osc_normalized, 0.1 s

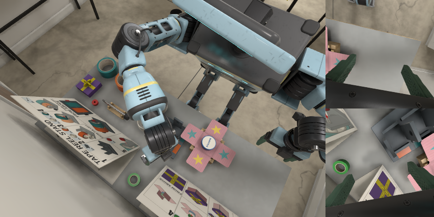R 568 -50 931, 0 0 -100, -93 36 0, 110. L 336 283 952, 0 0 -100, 2 100 0, 94. Base. Camera 682 40 1644, -34 -24 -91, -56 83 -1

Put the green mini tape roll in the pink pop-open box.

[0.084, -0.051, -0.049, 0.013, -0.004, -0.073, -0.99, 0.000, 0.000, 0.000, 0.000, 0.000, 0.000, -0.71, 0.000, 0.000, 0.000]
